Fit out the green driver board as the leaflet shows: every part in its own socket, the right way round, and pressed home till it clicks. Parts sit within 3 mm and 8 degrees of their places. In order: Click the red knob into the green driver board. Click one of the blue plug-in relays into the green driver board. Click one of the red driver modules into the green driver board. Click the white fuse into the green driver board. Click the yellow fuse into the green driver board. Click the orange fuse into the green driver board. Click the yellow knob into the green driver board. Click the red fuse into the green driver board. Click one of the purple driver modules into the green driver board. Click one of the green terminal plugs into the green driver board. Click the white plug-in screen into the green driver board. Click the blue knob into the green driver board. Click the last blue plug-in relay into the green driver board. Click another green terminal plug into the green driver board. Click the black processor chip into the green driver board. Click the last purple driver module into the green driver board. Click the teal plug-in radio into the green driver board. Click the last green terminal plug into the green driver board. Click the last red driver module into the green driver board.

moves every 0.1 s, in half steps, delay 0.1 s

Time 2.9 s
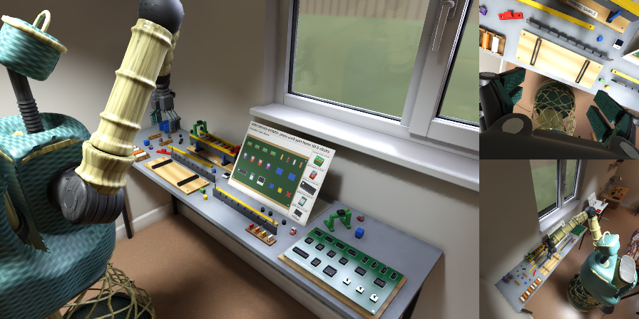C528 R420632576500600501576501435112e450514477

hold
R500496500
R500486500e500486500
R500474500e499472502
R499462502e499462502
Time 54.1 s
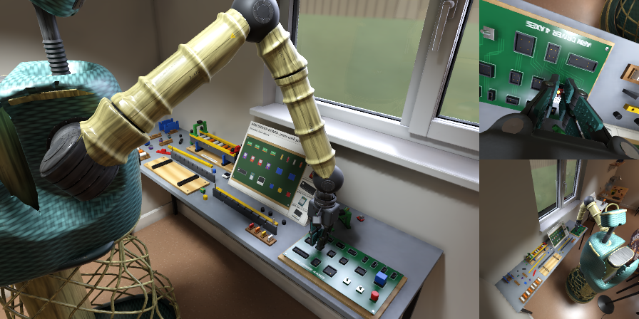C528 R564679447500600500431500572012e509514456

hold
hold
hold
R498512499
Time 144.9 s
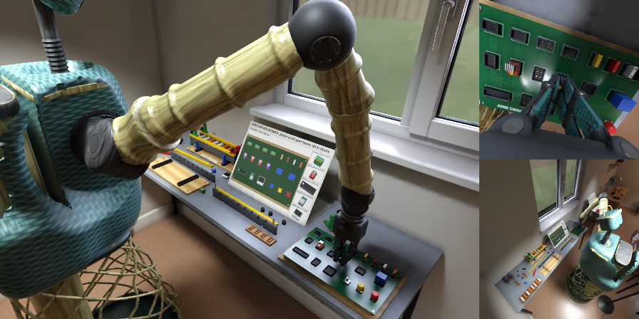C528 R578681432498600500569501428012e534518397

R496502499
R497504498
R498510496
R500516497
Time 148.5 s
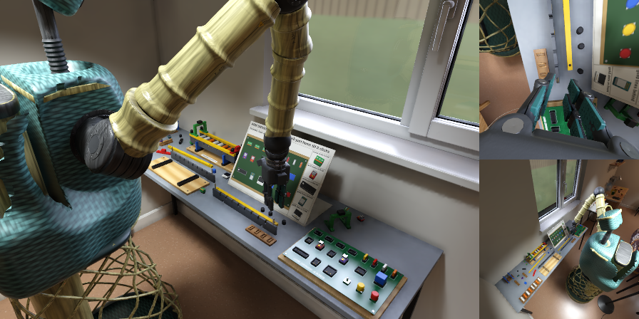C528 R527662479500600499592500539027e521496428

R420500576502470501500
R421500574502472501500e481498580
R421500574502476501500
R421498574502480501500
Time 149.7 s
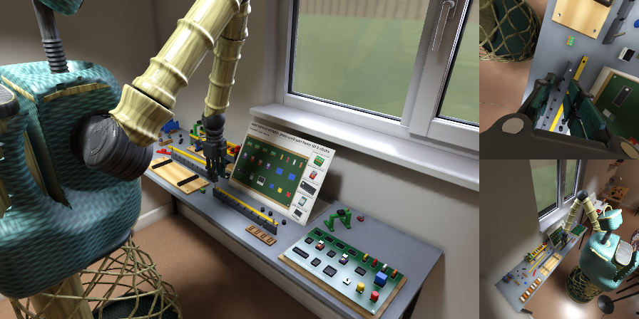C528 R474663528501600500568500574027e497495486

R437548563502498501500
R457564543
R479568522e451544581
R494552508
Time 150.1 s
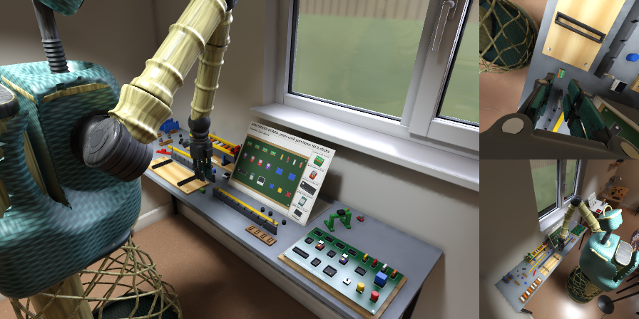C528 R461673540500600499566500575027e485502506

R502534501
R500514500
hold
hold
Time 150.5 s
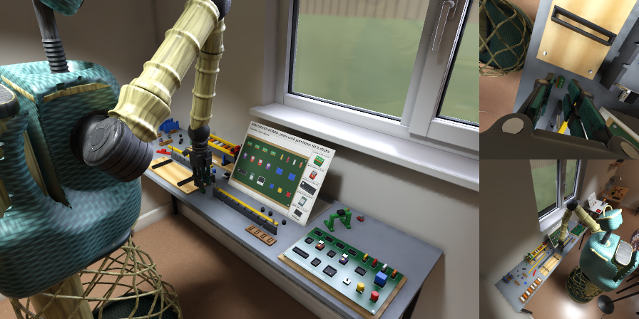C528 R460681541500600500567500575027e479508515

hold
hold
R500500500
R502502501
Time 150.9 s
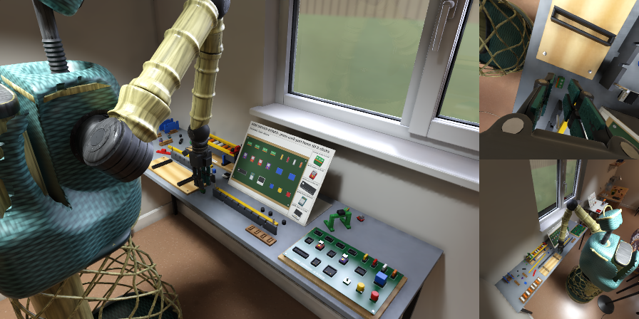C528 R460681541500600500567500575027e478507515

R503502500
hold
hold
hold
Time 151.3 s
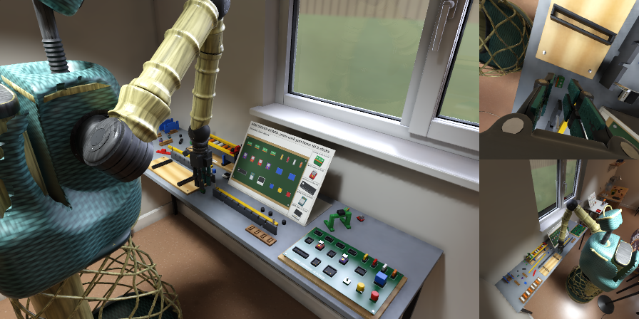C528 R461681541500600500567500575027e478508515

R499514502
R499528502
R496534502
R499528502e480522527
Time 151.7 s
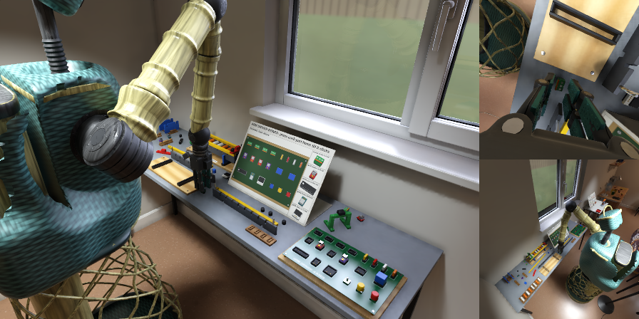C528 R461685541500600500567500575027e476510518

R500518500e501518513
R501510498e506510505
Re502504501
hold
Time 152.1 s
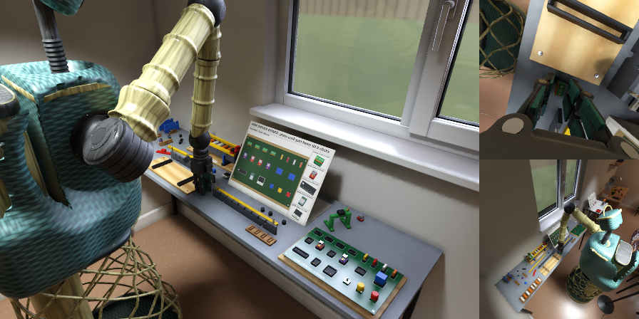C528 R461689541500600500567500575027e475514522

hold
R500500500500500500473
hold
hold
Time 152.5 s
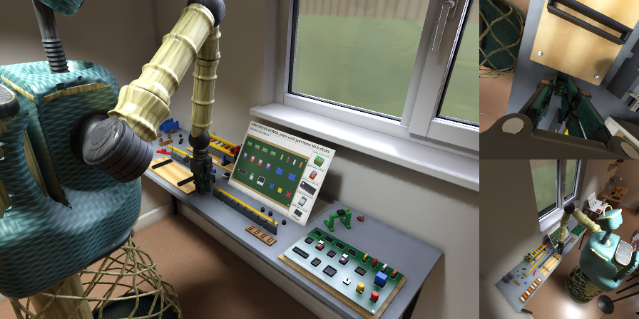C528 R461689541500600500567500575015e474514522

hold
hold
hold
R500476500
R500448500
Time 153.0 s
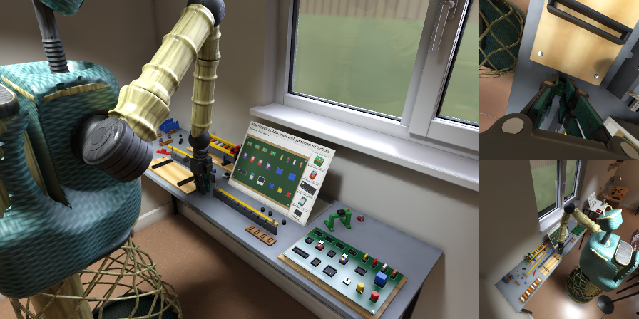C528 R460688541500600500567500575014e474514522

R500420497
R503406492e577448400
R522412474497498500500e576452392
R542428452499496502500e570456390
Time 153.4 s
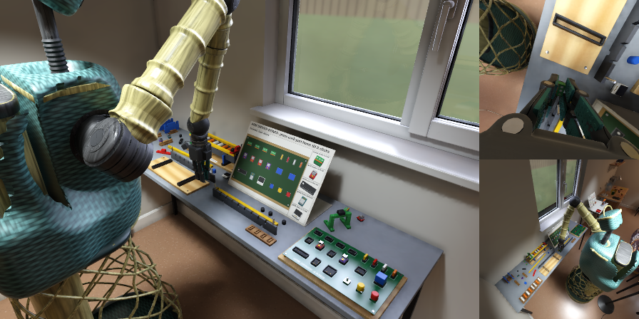C528 R461670540501600501567499575014e486504506

R557454435499496502500e563468400
R567474425500496500500e555478411
R569492422498496499500e548486421
R572500419498494499500
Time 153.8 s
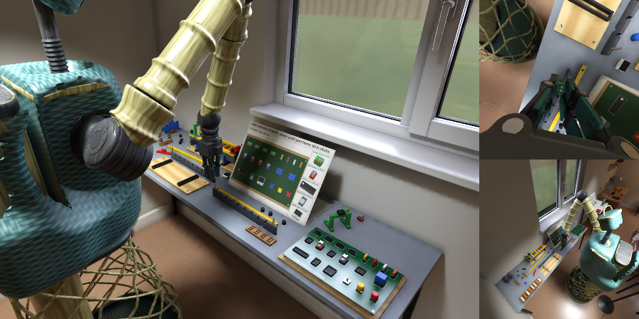C528 R474662526500600501564500577014e500496484

R572504419498492499500
R573504420498488499500e545500421
R572504421498484499500e551506413
R575504424498478499500e549510405
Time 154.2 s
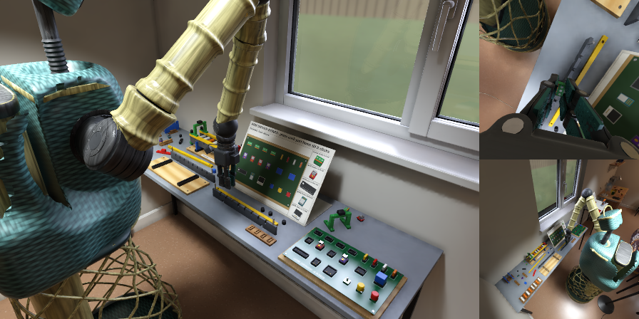C528 R490662508500600500558500581014e510495467

R577506425498470499500
R579506426498464499500
R582504428498454499500e543522383
R583504434498448499500e539528378
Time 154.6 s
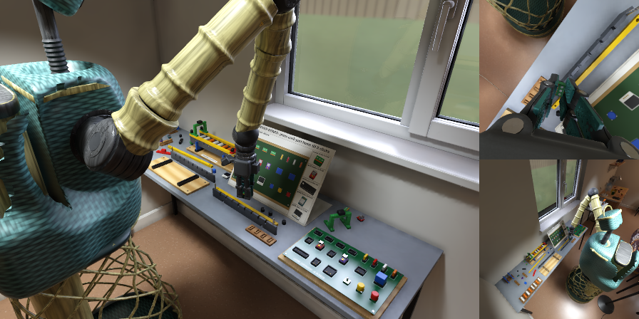C528 R507663492499600500537500593014e521498444

R586504436498448499500e533530380
R588502440498454499500e524530386
R590498444498470499500e515528395
R593498447498486499500
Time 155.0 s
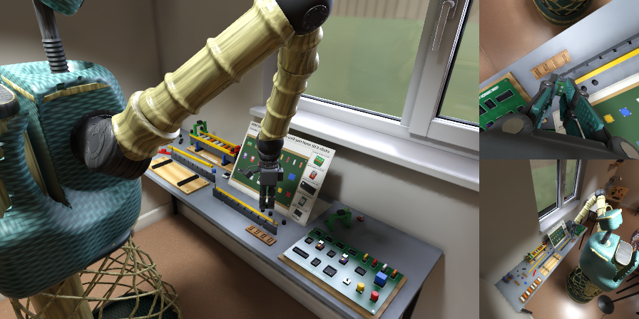C528 R525664478499600500502500600014e529505416

R595496448498504499500
R595496451498518499500e499522430
R597492455498532499500e498520439
R599492456498542499500e497514456
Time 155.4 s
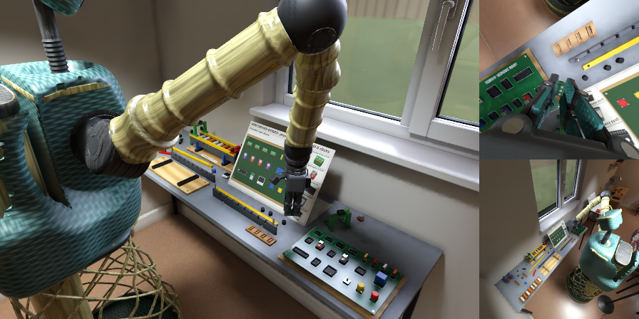C528 R546664467498600500508500600014e530511396

R599494456498552499500e498510472
R601498457498558499500e502510484
R598506457498558499500e507514493
R593514461497554498500e514520501
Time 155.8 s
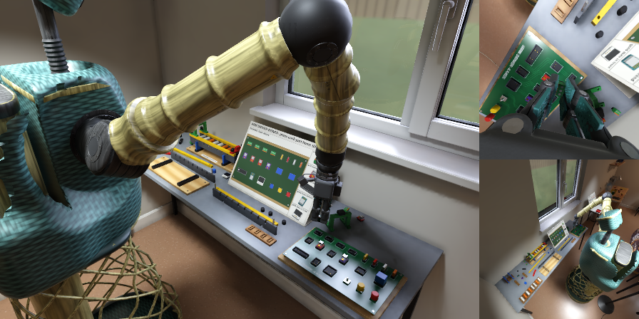C528 R567663457498600500545501589014e530515388

R577532469498546496500
R556546477500536497500
R532548486500520497500
R514544495500508497500
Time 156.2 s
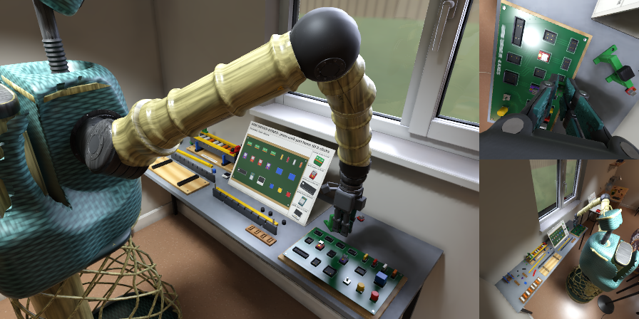C528 R582671451498600500571501571014e534521389

R503534500
R499524502500500500500
R497514500
R500506500
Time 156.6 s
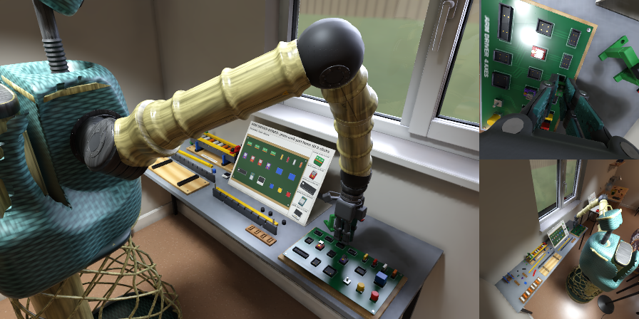C528 R583678450499600499572501569014e538525393

hold
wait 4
R497498500
hold
R497498500
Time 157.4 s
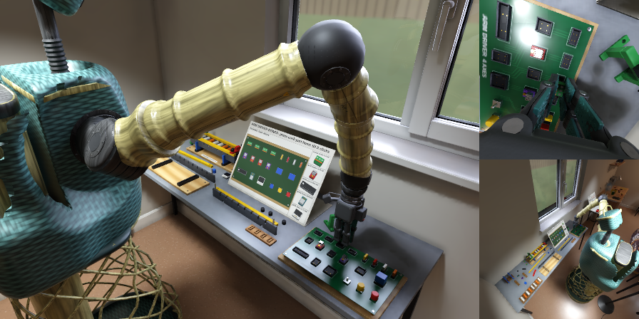C528 R583678450499600500572501570014e538526393

hold
hold
R499510502
R499522502
R502518501
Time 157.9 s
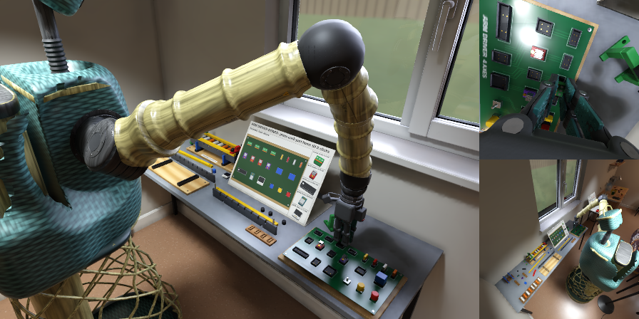C528 R583679450499600500572501570014e538526393

R503506502
R500502503
R498504503
R496504502
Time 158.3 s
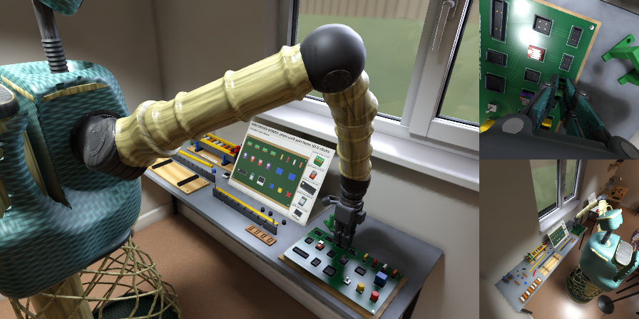C528 R583682451499600499572501569014e540527395

R494506498500500500500
R497510498
R501512496
R501514498e507514498
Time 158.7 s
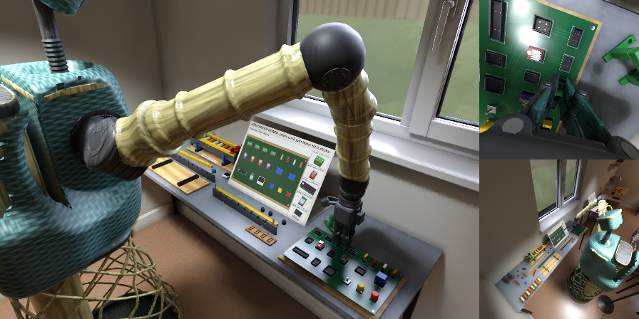C528 R583683451499600499572501569014e540527395

R500518500
R501520498
R500518500
R500506500
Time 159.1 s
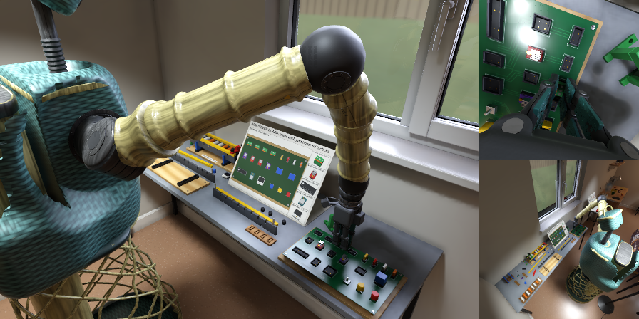C528 R583683451499600500572501569014e540528394

R500492500
R500490500
hold
hold
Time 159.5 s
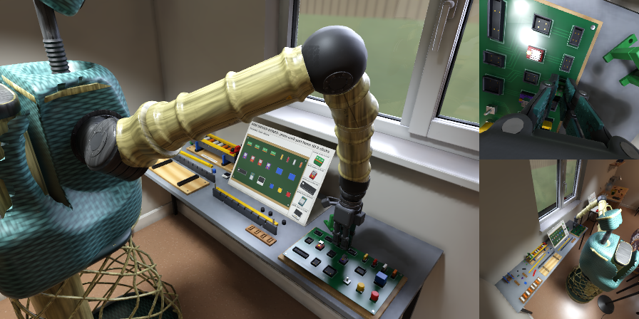C528 R583683451499600500572501569014e540528394

R500490500498500499512
hold
hold
hold
